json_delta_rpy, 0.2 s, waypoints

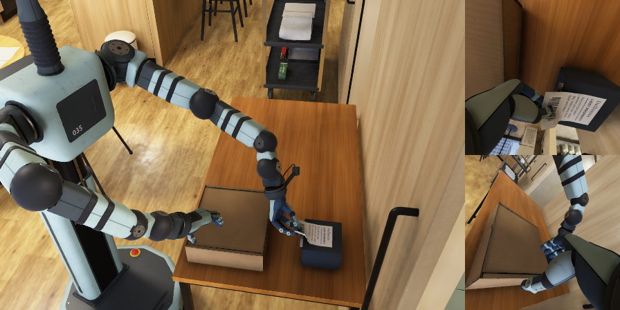R 502 -14 953, 6 24 -97, 28 93 25, 66, tips 12 0 105, 18 79 105, 3 79 105, -10 79 102. L 707 160 890, 88 -22 -42, 45 14 88, 0, tips 13 -33 104, 18 -41 105, 3 -43 105, -11 -39 102. Base. Camera 977 -616 1869, -40 65 -65, 87 50 -4

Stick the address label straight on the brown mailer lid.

{"right": {"position": {"x": 0.0, "y": 0.0, "z": 0.1}, "thumb": {"thumb_x": 0.3, "thumb_y": 0.6, "thumb_z": 0.0}, "index": {"index_x": -0.1, "index_y": -0.9, "index_z": -0.2}, "middle": {"middle_x": 0.0, "middle_y": 0.1, "middle_z": -0.1}, "ring": {"ring_x": 0.0, "ring_y": -0.1, "ring_z": 0.3}}, "left": {"position": {"x": 0.5, "y": 0.3, "z": 5.5}, "rotation": {"roll": 0.0, "pitch": -0.5, "yaw": 0.0}, "thumb": {"thumb_x": 1.0, "thumb_y": -12.0, "thumb_z": -4.0}, "index": {"index_x": -1.9, "index_y": 7.9, "index_z": -3.0}, "middle": {"middle_x": 0.3, "middle_y": 1.4, "middle_z": -1.0}, "ring": {"ring_x": 0.1, "ring_y": -0.4, "ring_z": -0.1}}, "base": {"forward": 0.1, "left": 0.2, "turn_left": 0.0}}
